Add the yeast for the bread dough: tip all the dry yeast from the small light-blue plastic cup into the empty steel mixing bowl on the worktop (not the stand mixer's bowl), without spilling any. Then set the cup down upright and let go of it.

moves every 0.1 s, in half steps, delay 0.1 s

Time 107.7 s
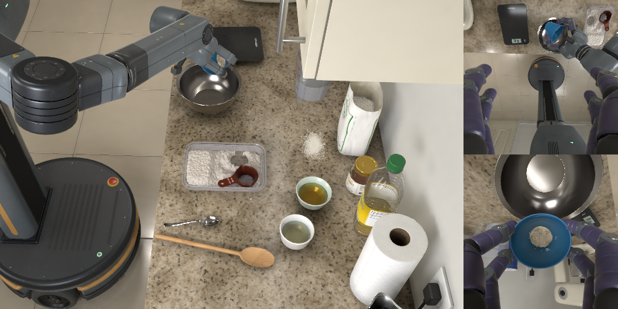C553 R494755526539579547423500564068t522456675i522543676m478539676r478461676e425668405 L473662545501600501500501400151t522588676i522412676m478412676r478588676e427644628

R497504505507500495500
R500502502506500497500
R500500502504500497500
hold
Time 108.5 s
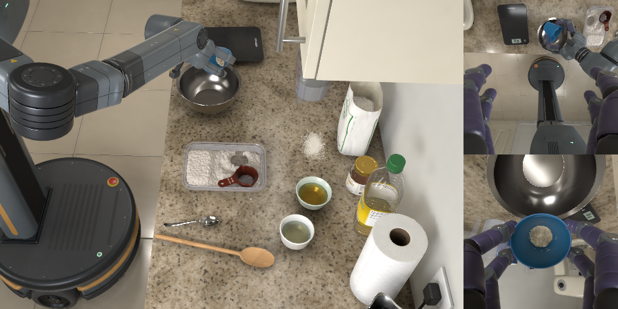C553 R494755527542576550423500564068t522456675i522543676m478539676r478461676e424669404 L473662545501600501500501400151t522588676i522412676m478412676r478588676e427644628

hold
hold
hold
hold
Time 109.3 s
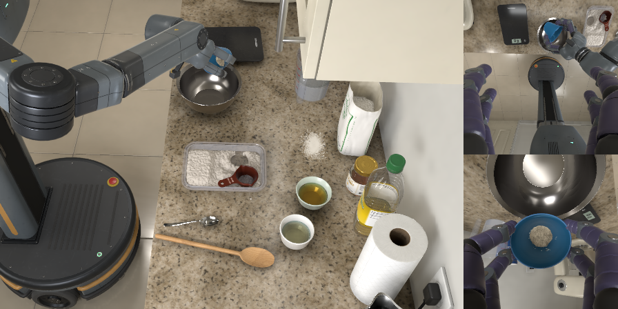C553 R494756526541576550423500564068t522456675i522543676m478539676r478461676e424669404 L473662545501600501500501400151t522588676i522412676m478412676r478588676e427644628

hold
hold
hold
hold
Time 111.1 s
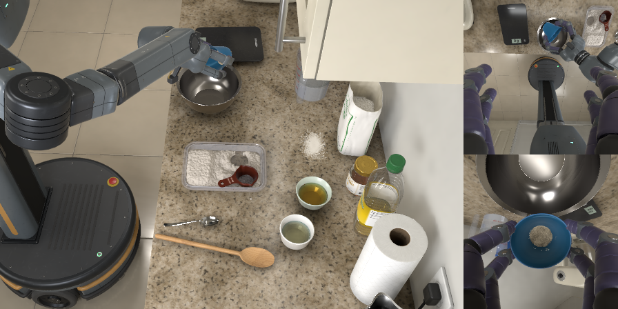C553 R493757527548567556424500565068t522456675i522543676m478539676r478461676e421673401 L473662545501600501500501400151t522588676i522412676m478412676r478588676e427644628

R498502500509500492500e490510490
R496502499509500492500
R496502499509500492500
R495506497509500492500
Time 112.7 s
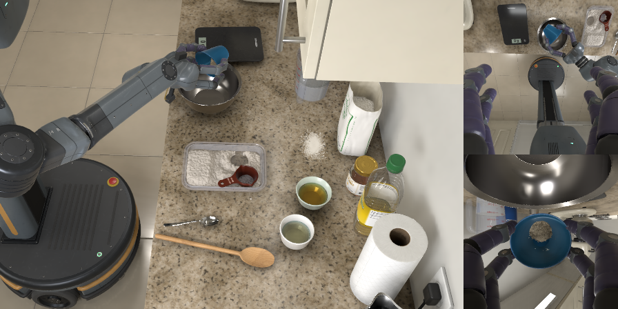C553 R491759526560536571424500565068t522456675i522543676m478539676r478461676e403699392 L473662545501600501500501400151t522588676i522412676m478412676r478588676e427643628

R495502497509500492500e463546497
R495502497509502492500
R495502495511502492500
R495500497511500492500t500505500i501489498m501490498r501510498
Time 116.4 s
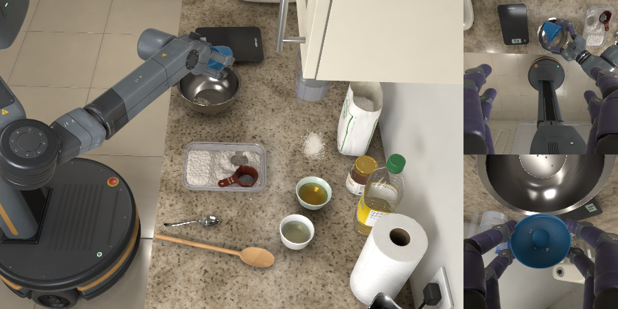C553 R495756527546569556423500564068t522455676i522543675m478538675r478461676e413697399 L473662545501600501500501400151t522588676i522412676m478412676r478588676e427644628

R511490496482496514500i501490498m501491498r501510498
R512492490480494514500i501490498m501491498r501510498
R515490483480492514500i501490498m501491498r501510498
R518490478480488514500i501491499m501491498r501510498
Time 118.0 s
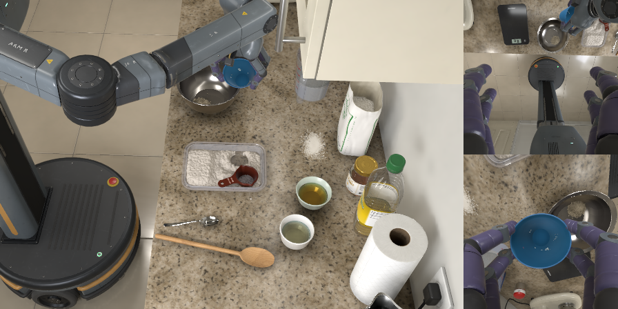C553 R514754509501600507403499526068t522456676i522543675m478538675r478461676e439683431 L473662545501600501500501400151t522588676i522412676m478412676r478588676e427644628

R532506484476482503500i502490499m502490498r502510498
R527508483478482502500i502491499m502490498r502510498
R525510483478480500500i501490499m501490498r501510498
R523512481478480500500i501490499m501490498r501510498
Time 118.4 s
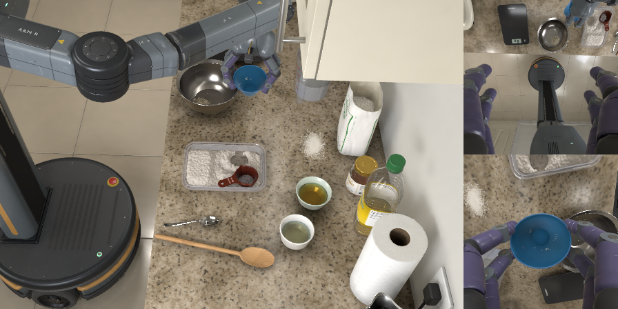C553 R521755504498599489401499511068t522456675i522543675m478538675r478461676e443680442 L473662545501600501500501400151t522588676i522412676m478412676r478588676e427644628

R523514481480480500500i501490499m501490498r501510498
R523518483479480498500i501490499m501490498r501510498
R521524482479480498500i501490499m501490498r501510498
R517526482481482498500i501490498m501490498r501510498
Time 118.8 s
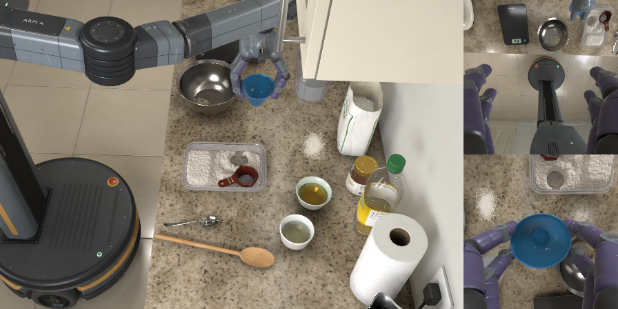C553 R526759500500596473400499496068t522456675i522543676m478538675r478461676e445680451 L473662545501600501500501400151t522588676i522412676m478412676r478588676e427644628

R513526485485484497500i501490498m501490498r501510498
R510524490487486496500i501490498m501490498r501510498
R507520493489488498500i501491499m501490498r501510498
R503520495491490498500i501491499m501491498r501510498
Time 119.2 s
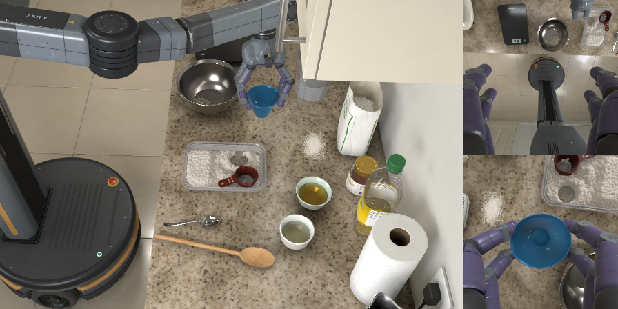C553 R529764497505593463401499484067t522456675i522542675m478538675r478461676e445681455 L473662545501600501500501400151t522588676i522412676m478412676r478588676e427644628

R502522500491492498500i501491499m501491498r501510498
R502524500491494498500i501490499m501490498r501510498
R502526500493494497500i501490499m501490498r501510498
R502528498496494499500i501490499m501490498r501510498
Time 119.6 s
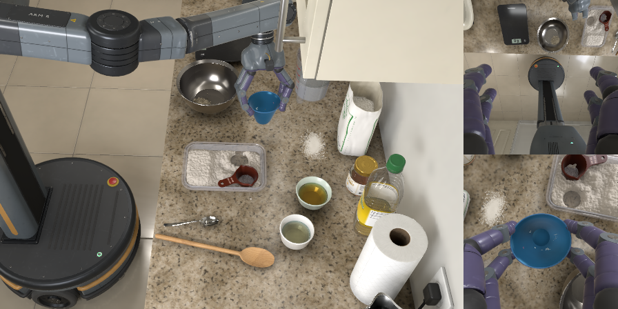C553 R530769496509590458402500479068t522456675i522543675m478538675r478462676e445683458 L473662545501600501500501400151t522588676i522412676m478412676r478588676e427644628

R500528498496494499500i501490499m501490498r501510498
R500524498
R500518500
R502514500
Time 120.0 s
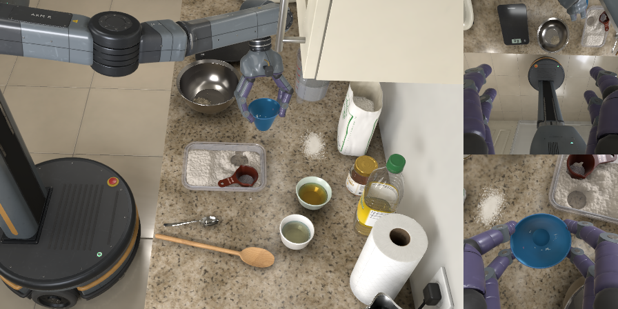C553 R530775496511589456403500476067t522456675i522543676m478538675r478462676e444685460 L473662545501600501500501400151t522588676i522412676m478412676r478588676e427644628

R502510500
hold
hold
hold
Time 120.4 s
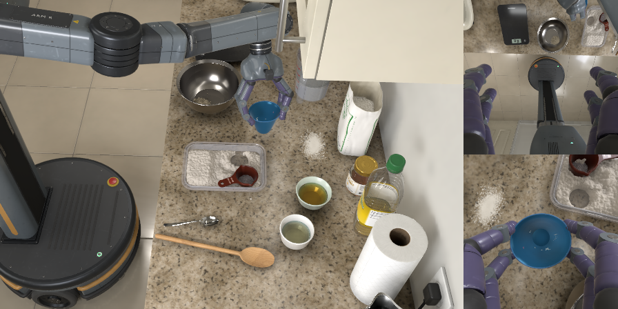C553 R530777496511589456403500476067t522456675i522543676m478538675r478462676e444686460 L473662545501600501500501400151t522588676i522412676m478412676r478588676e427644628

hold
hold
hold
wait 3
R498502500
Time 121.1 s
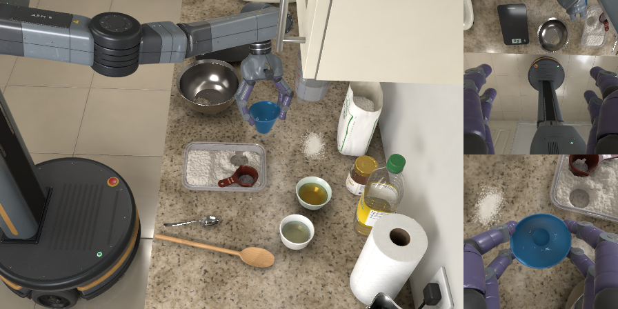C553 R530777496511589456403500476067t522456675i522543676m478538675r478462676e444686460 L473662545501600501500501400151t522588676i522412676m478412676r478588676e427644628

R498504500
R500504500502500500500
R500504500504500501500
R500506498
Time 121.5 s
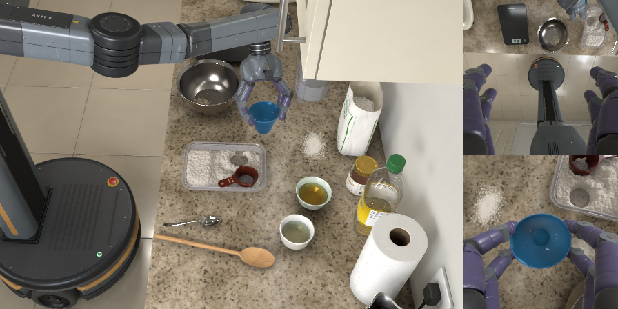C553 R530777496511590457403500476067t522456675i522543676m478538675r478462676e444686460 L473662545501600501500501400151t522588676i522412676m478412676r478588676e427644628

R500506498502500502500
R500504500504500501500
R500502500
R500504498
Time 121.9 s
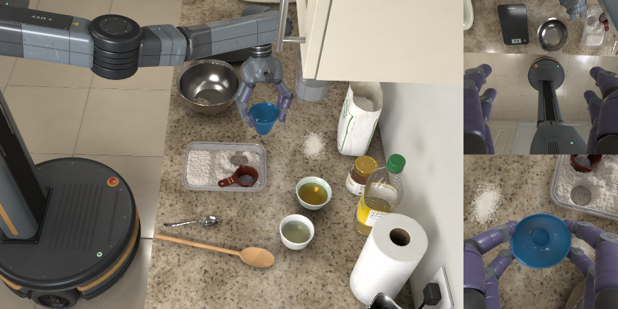C553 R530779496510591459403499475067t522456675i522543676m478538675r478462676e444687459 L473662545501600501500501400151t522588676i522412676m478412676r478588676e427644628

R500504500
hold
R500502500
R500504500
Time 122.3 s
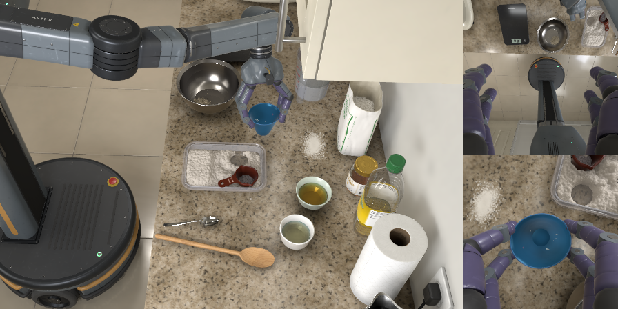C553 R530779496510591459403500475067t522456675i522543676m478538675r478462676e444687459 L473662545501600501500501400151t522588676i522412676m478412676r478588676e427644628

hold
R498502500
R498502500
R500504498
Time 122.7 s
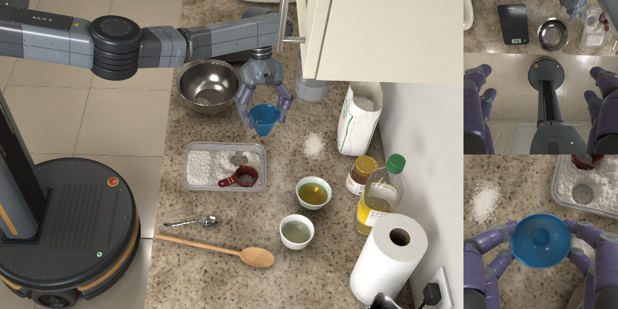C553 R530780496510591459403500475067t522456675i522543676m478538675r478462676e444688459 L473662545501600501500501400151t522588676i522412676m478412676r478588676e427644628

hold
R500500500
hold
hold
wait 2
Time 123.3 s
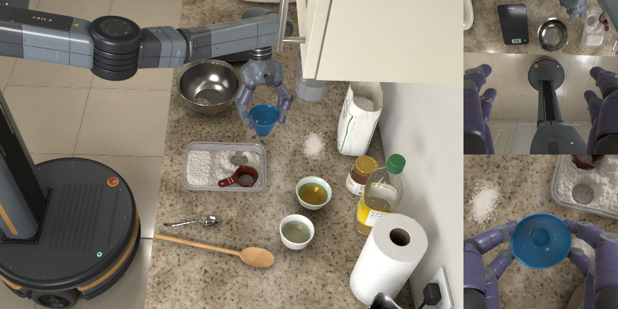C553 R530780496510591459403500475067t522456675i522543676m478538675r478462675e444688460 L473662545501600501500501400151t522588676i522412676m478412676r478588676e427644628

hold
hold
hold
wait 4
Rt500503500i500494499m500495499r500505499
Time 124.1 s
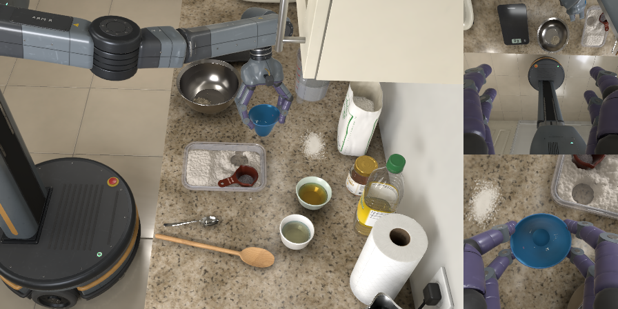C553 R530780496510591459403500475067t522456675i522543676m478538675r478462675e444688460 L473662545501600501500501400151t522588676i522412676m478412676r478588676e427644628

Rt500501500i500499500m500499500r500501500
Rt500499500i500501500m500501500r500499500
Rt500497500i500503500m500503500r500497500
Rt500496500i500504500m500504500r500496500
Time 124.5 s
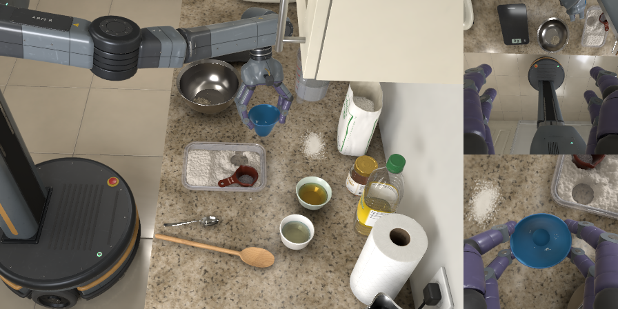C553 R530780496510591459403500475071t522454676i522544676m478540675r478460676e444688460 L473662545501600501500501400151t522588676i522412676m478412676r478588676e427644628

Rt500493500i500507500m500511500r500489500
Rt500486500i500514500m500518500r500482500
Rt500481500i500519500m500522500r500478500
Rt500487500
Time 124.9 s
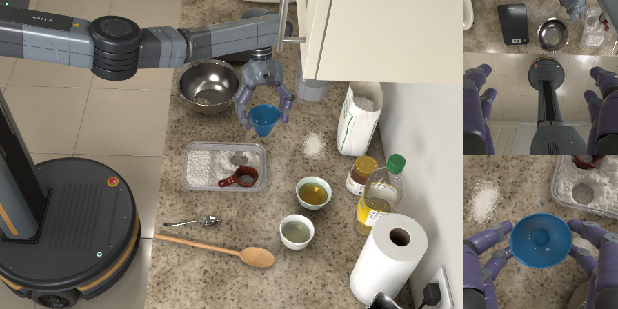C553 R530780496510591459403500475099t522440676i522558676m478557676r478443676e444688460 L473662545501600501500501400151t522588676i522412676m478412676r478588676e427644628

Rm500509500r500491500
hold
hold
Rr500499500
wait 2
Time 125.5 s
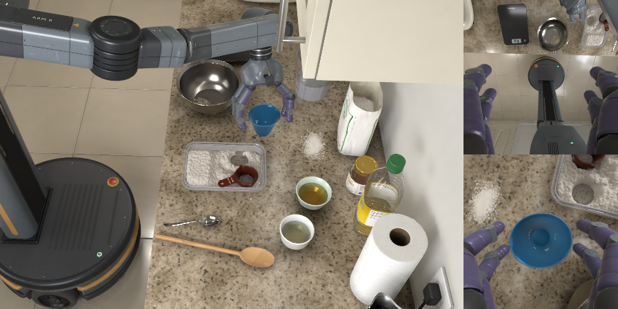C553 R530780496510591459403500475113t522434676i522566676m478566676r478434676e444688460 L473662545501600501500501400151t522588676i522412676m478412676r478588676e427644628

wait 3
R500492498t500497500i500503500m500503500r500497500
R500484498t500489500i500511500m500512500r500489500
R500474500t500482500i500519500m500520500r500481500
R498464500t500482500i500518500m500518500r500482500
R498452498t500490500
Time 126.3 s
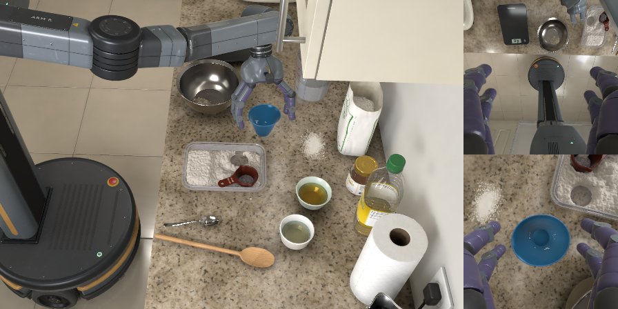C553 R530776496510591459403500475142t522420676i522581676m478581676r478419676e444685457 L473662545501600501500501400151t522588676i522412676m478412676r478588676e427644628

R497448496t500496500
R497444496
R493442495
R493438493
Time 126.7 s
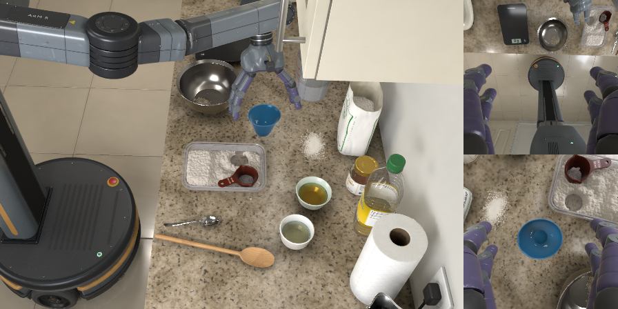C553 R530765495510591459403500475151t522412676i522588676m478587676r478412676e445679452 L473662545501600501500501400151t522588676i522412676m478412676r478588676e427644628

R491438487
R487438484
R484442481498500500500
R481448475
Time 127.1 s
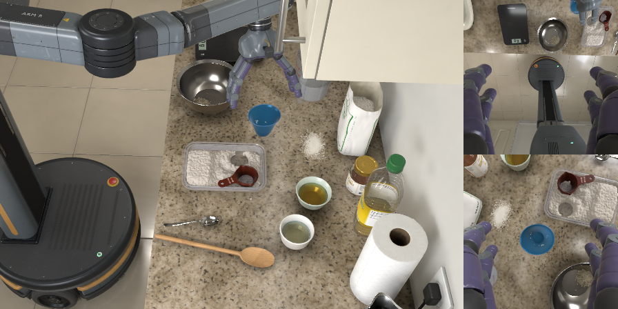C553 R527751492511591459403500475151t522412676i522588676m478587676r478412676e444672445 L473662545501600501500501400151t522588676i522412676m478412676r478588676e427644628

R477456474
R472464469
R469468467
R471476467
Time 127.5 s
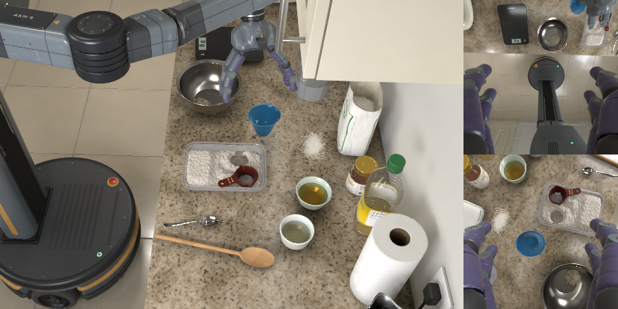C553 R522742486511590459403500475151t522412676i522588676m478587676r478412676e441668435 L473662545501600500500500400151t522588676i522412676m478412676r478588676e427644628

R476482472
R482486479
R487490486
R493496493
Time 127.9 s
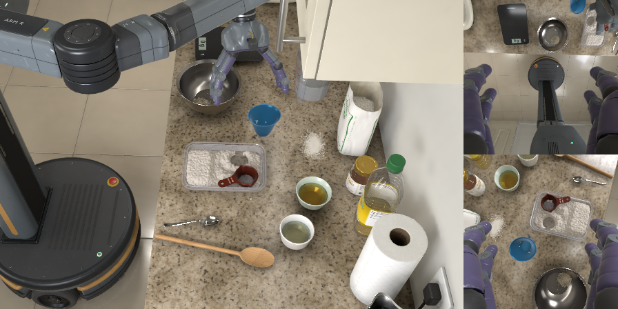C553 R517738481511591459403500475151t522412676i522588676m478587676r478412676e439666428 L473662545501600501500501400151t522588676i522412676m478412676r478588676e427644628

hold
hold
hold
hold
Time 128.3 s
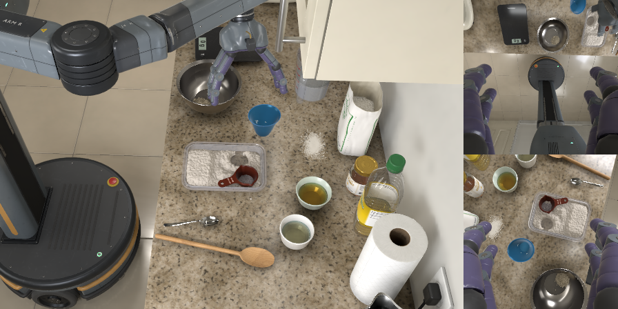C553 R516738480510591459403500475151t522412676i522588676m478587676r478412676e439666428 L473662545501600501500501400151t522588676i522412676m478412676r478588676e427644628

hold
hold
hold
hold
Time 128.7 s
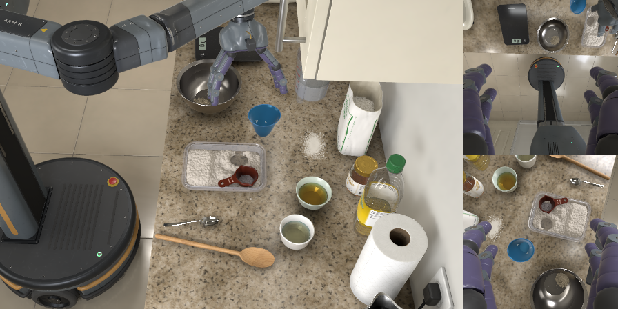C553 R516738480510591459403500475151t522412676i522588676m478587676r478412676e439666428 L473662545501600501500501400151t522588676i522412676m478412676r478588676e427644628

hold
hold
hold
hold
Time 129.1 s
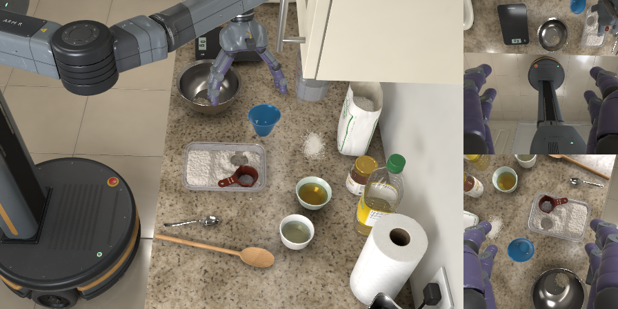C553 R516738480510591459403500475151t522412676i522588676m478587676r478412676e439666428 L473662545501600501500501400151t522588676i522412676m478412676r478588676e427644628

done
